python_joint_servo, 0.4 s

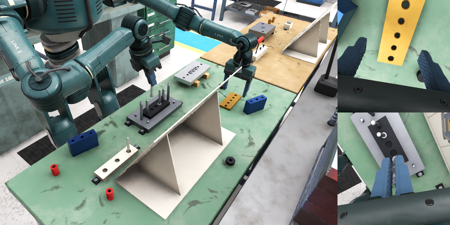R joints 66 14 -73 109 -115 91 15, 375 58 165, 9 27 -96, 96 -29 1, 7. L joints 55 36 -46 58 -125 92 -77, 569 360 57, 0 0 -100, -100 -3 0, 76. Torso joints 480. Base. Camera 858 -526 644, -44 64 -63, 80 60 5
right.servo_j([1.145, 0.249, -1.278, 1.909, -2.001, 1.589, 0.254])
right.gripper.move(0.007)
left.servo_j([0.957, 0.628, -0.803, 1.018, -2.178, 1.601, -1.351])
left.gripper.move(0.076)
torso.move(0.480)
base.move(0.000, 0.000, 0.000)

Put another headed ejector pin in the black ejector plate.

right.servo_j([1.073, 0.187, -1.373, 1.809, -2.092, 1.478, 0.175])
right.gripper.move(0.000)
